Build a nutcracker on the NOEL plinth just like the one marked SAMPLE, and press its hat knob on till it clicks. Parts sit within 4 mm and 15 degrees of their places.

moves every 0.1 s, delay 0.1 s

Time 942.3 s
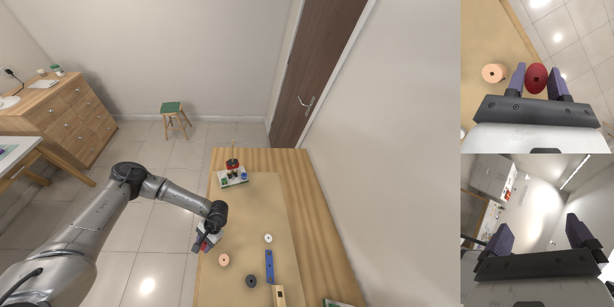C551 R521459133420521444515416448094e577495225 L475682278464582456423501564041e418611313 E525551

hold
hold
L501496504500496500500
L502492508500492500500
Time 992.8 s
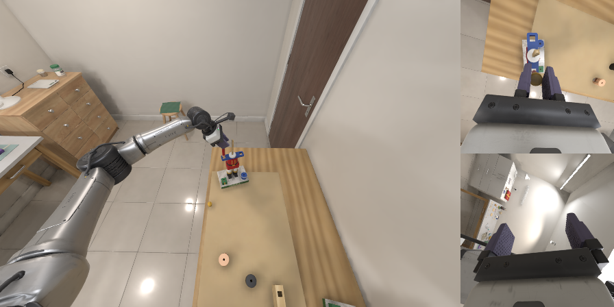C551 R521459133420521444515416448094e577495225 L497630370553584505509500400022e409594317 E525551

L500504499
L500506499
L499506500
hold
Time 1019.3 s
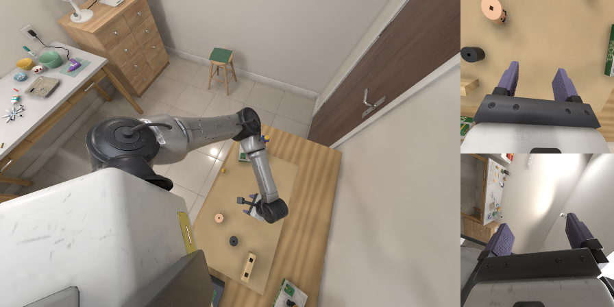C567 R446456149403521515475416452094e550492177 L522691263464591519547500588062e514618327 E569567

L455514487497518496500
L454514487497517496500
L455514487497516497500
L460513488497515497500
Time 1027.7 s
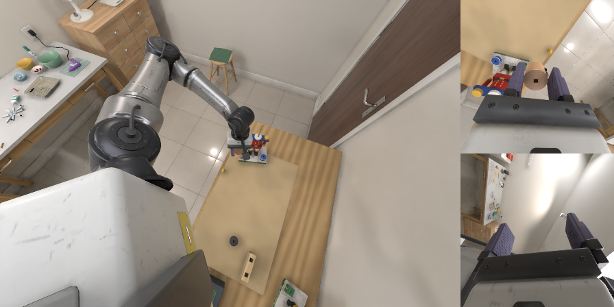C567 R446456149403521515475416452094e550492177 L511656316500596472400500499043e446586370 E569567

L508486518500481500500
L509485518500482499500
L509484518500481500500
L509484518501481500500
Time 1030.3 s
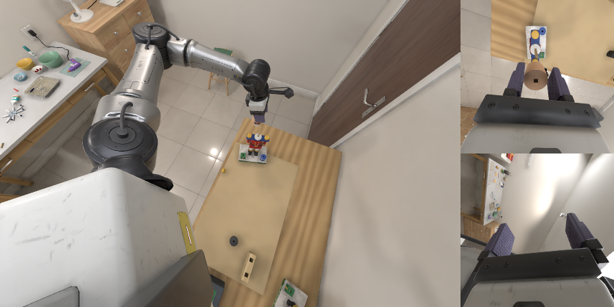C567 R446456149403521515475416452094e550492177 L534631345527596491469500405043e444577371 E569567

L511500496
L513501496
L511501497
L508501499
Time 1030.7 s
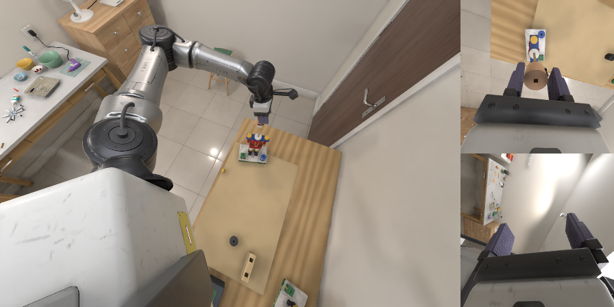C567 R446456149403521515475416452094e550492177 L538632343527596491470500405043e449579371 E569567

L504502500
L502503500
L500504500
L500505500
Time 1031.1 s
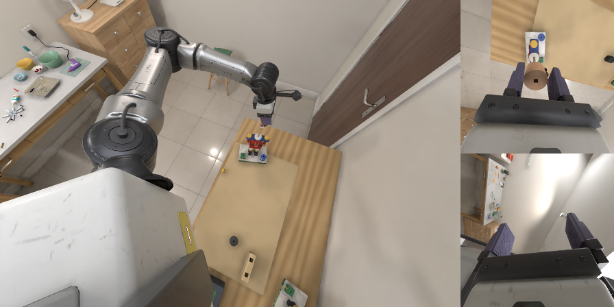C567 R446456149403521515475416452094e550492177 L540632343527596491470500405043e451580371 E569567

L499506500
L499506500
L500504500
hold
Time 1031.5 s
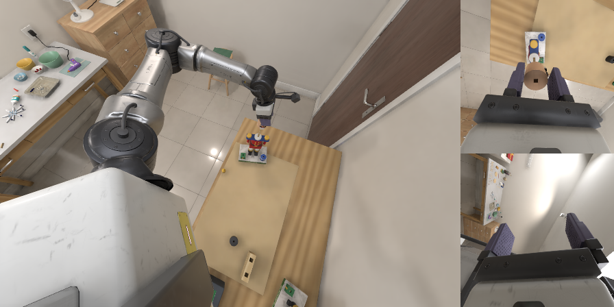C567 R446456149403521515475416452094e550492177 L540635343527596491470500405043e451581371 E569567

L500500500
hold
L500501500500500500508
L500504499
L500507499
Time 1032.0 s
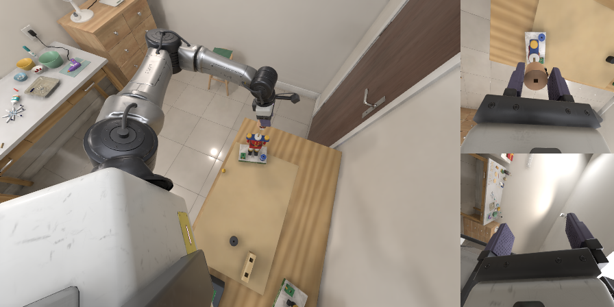C567 R446456149403521515475416452094e550492177 L540636343527596491470500405043e451581371 E569567

L499511500499500496500
L499513500498500492500
L499514500497500489500
L500513500496500486500
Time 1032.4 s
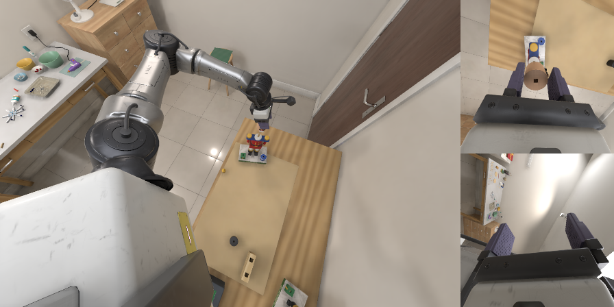C567 R446456149403521515475416452094e550492177 L540641343534593490470500405043e449582370 E569567

L500512500495500485500
L499511500495500485500
L499512500496500485500
L499512499496500485500
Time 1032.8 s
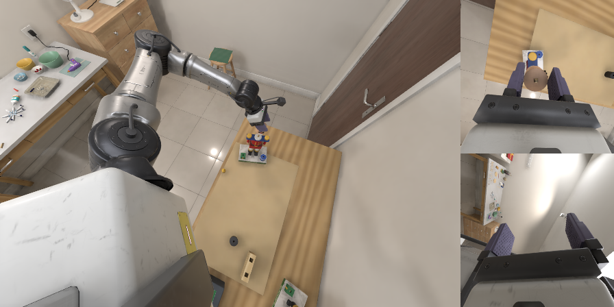C567 R446456149403521515475416452094e550492177 L540646343554583483470500405043e441582370 E569567

L498513499496500487500
L498514500497500490500
L499515501498500494500
L500515501
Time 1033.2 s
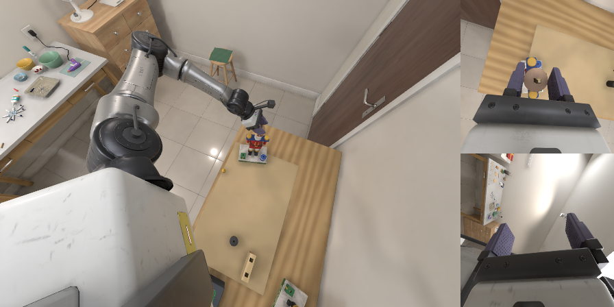C567 R446456149403521515475416452094e550492177 L540652343567571479470501405043e437582369 E569567

L500515500
L499514499
L499509500
L500505500
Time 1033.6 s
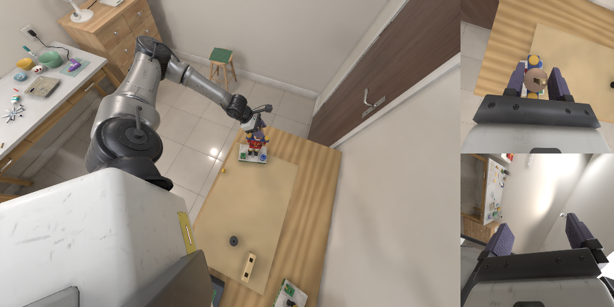C567 R446456149403521515475416452094e550492177 L540659343568570479470501405043e439585369 E569567

hold
hold
hold
L499502500500500501514
L499502500500500501509
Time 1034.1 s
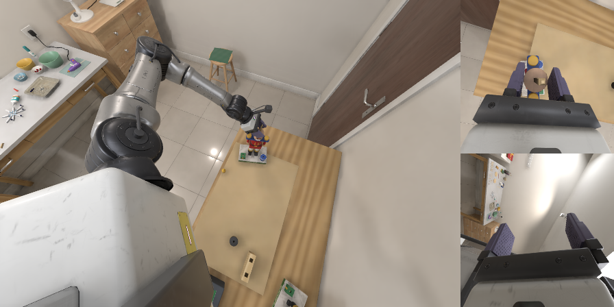C567 R446456149403521515475416452094e550492177 L540659343568570479470501405043e439586369 E569567

hold
L500501499
L498498500
L493496502
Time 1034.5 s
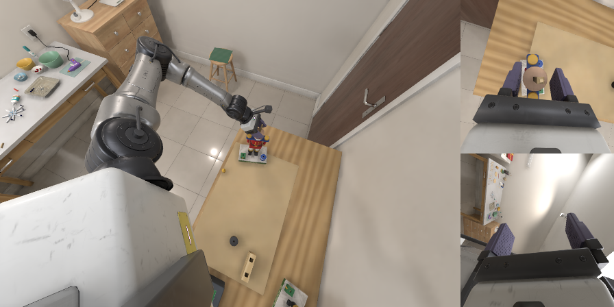C567 R446456149403521515475416452094e550492177 L540659343568571479470500405052e439586369 E569567

L486495502
L479494499500501500500
L472497491500504500522
L468503481500508500500
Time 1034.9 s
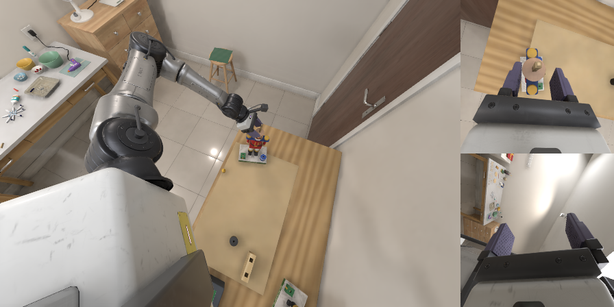C567 R446456149403521515475416452094e550492177 L534657343568571479470501405052e434582369 E569567

L466507471499511500500
L466509465499512500500
L466511461500513500500
L468513458500514500500
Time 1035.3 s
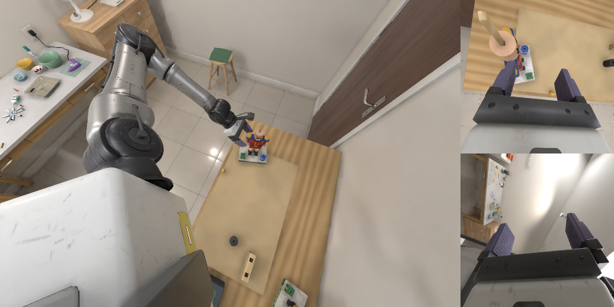C567 R446456149403521515475416452094e550492177 L519660332564570469456500410074e428577368 E569567

L467515456500514500500
L466514457500513500500
L464513459500513501500
L465512460500513501500
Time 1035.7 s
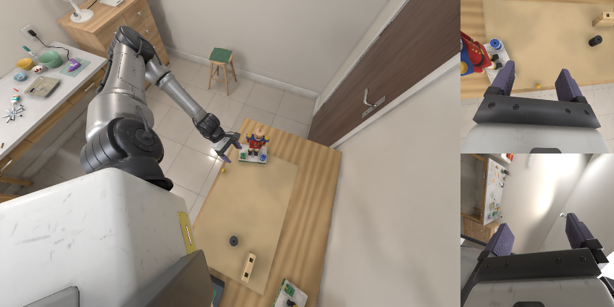C567 R446456149403521515475416452094e550492177 L504666314556570457439501421074e426579367 E569567

L465512460499514500500
L465512460499514500500
L467512459500513500500
L469513458500513500500e495525493
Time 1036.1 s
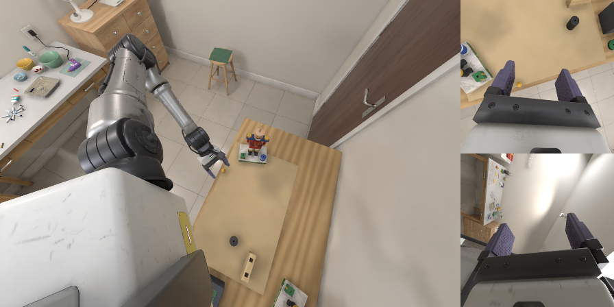C567 R446456149403521515475416452094e550492177 L489671296546570446424500436074e425584366 E569567

L471512456500514500500e492530489
L471513454500513501500e490534486
L473513453500513501500e488537482
L478512453500514500500e487540478
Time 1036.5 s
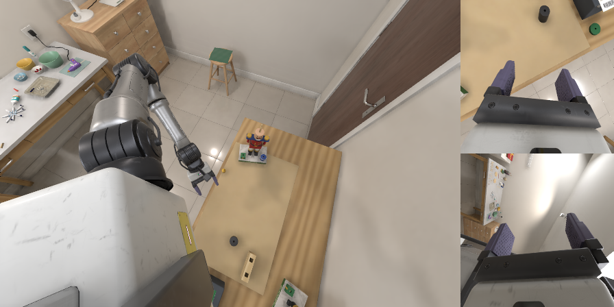C567 R446456149403521515475416452094e550492177 L475676277534570438412500452074e422596361 E569567

L482511453500513500500e491541476
L486512452500513500500e498543474
L487513451500513500500
L486514450500513501500
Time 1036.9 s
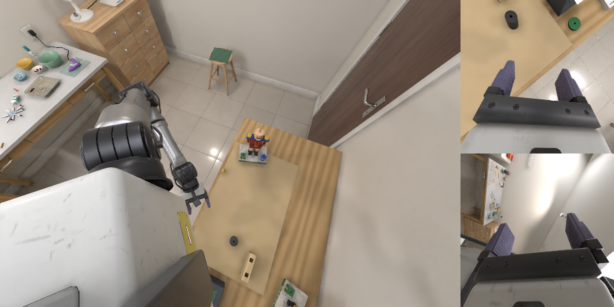C567 R446455148403521513475416452094e550491178 L466681256522571433405501469074e415614350 E569567

L485514449500514501500
L486511449499514500500
L486510449500513500500
L487512449500513500500
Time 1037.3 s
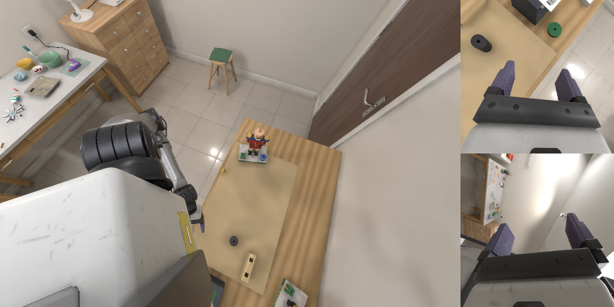C567 R446456149403521515475416452094e550492177 L461687237508570429401500489074e420633336 E569567

L488512449500513501500
L490512452500513500500
L489513453500514500500
L488514453500514500500e522523460
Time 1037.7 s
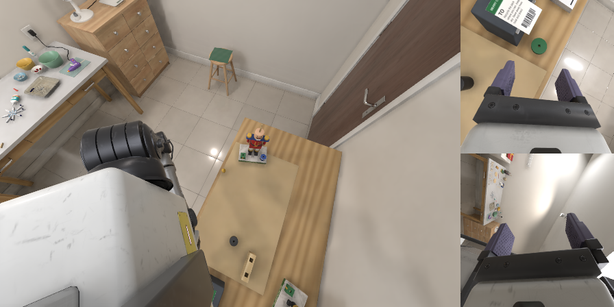C567 R446456149403521515475416452094e550492177 L455693212493570429401500511074e425647318 E569567

L489516455500512500500e522520460
L490519460500511501500e521516462
L492521469500511501500e519512469
L497523480500509500500e518508478
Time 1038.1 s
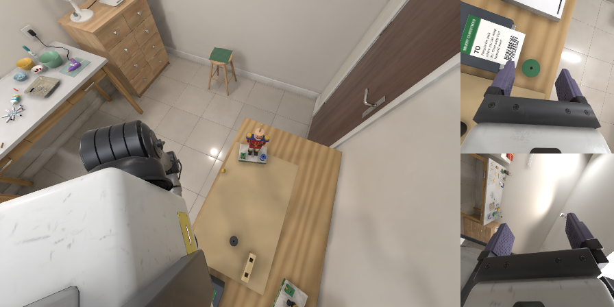C567 R446456149403521515475416452094e550492177 L450700192479570432405500530074e434656300 E569567

L499521490500506500500
L499515496500504500500
L499518496
L499518496
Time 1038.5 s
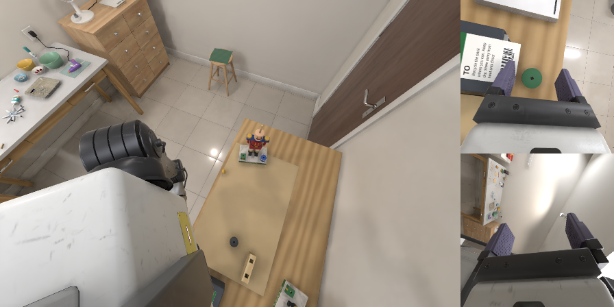C567 R446456149403521515475416452094e550492177 L449706187474570433408503539072e439658294 E569567

L499518495
hold
L500518495503502505500
hold
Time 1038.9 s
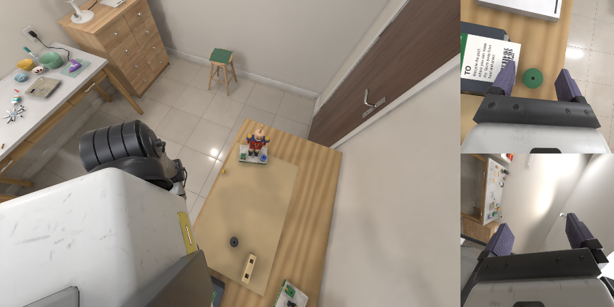C567 R446456149403520515475416452094e550492177 L449706187475570433408505539072e439658294 E569567

hold
L499506495
L500493495
L500481495
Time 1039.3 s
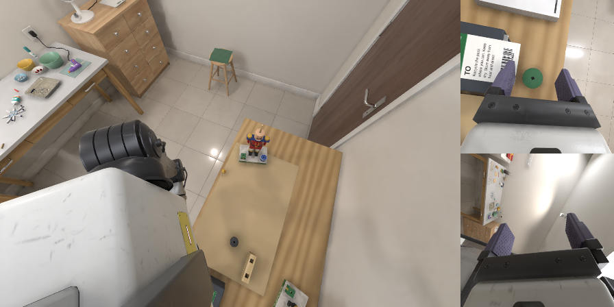C567 R446456149403521515475416452094e550492177 L449706187475570434408504539073e439658294 E569567

L500473498
L499478501
L500485500
L500493500
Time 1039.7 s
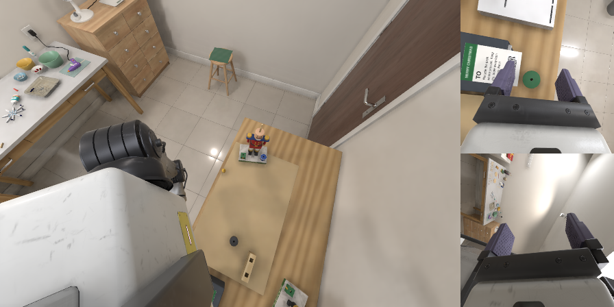C567 R446455148403521513475416452094e550491178 L449696185473570435408500539074e437658293 E569567

hold
hold
L500500500
L501500501
L504500504500498500500
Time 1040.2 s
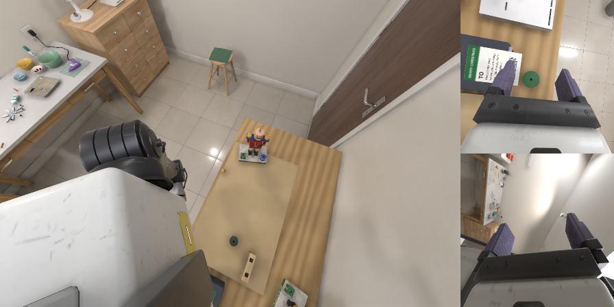C567 R446455149403521515475416453094e550492177 L449695186471570435409500541074e439658294 E569567

L508500508500496499500
L514498515500493499500
L520497521500491500500
L524496526500488500500
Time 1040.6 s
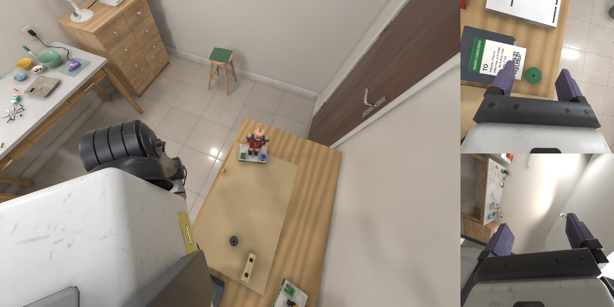C567 R446455149403521515475416453094e550492177 L452694189475570433406501535074e438657297 E569567

L527495530499485500500
L531495535499483500500
L536495539500483500500
L536495539500482500500
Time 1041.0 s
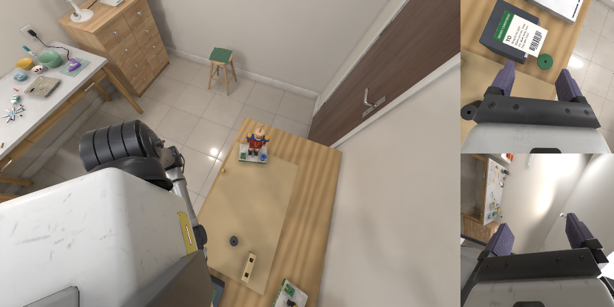C567 R446456149403521515475416453094e550492177 L465692202490570429401500514074e435654309 E569567

L535495538500482500500
L533495538500482500500
L535494538500482500500
L531496534500484500500
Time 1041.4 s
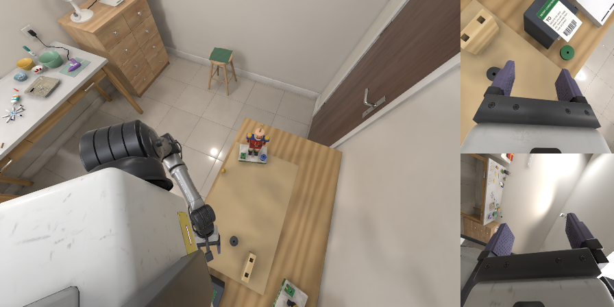C567 R446456149403521515475416453094e550492177 L481690219509570429401500487074e432648320 E569567

L527497529500486500500
L521497522501489500500
L516497516501491499500
L510498510500494499500
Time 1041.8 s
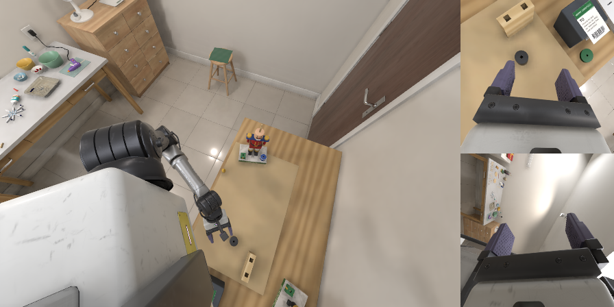C567 R446456149403521515475416452094e550492177 L493688232524570433406500466074e429644325 E569567

L505499506500497500500
L503499503
L501500501
hold
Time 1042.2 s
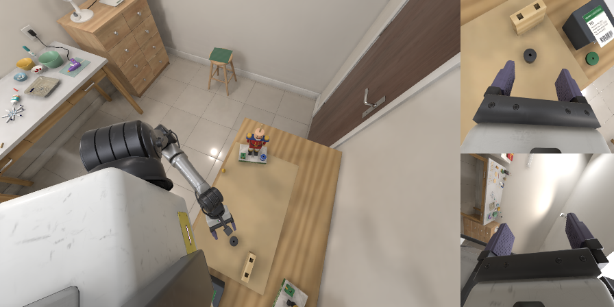C567 R446456149403521515475416452094e550492177 L496687236528570435408500461074e429644326 E569567

hold
B499499501
B495495507
B489489519
B480480533
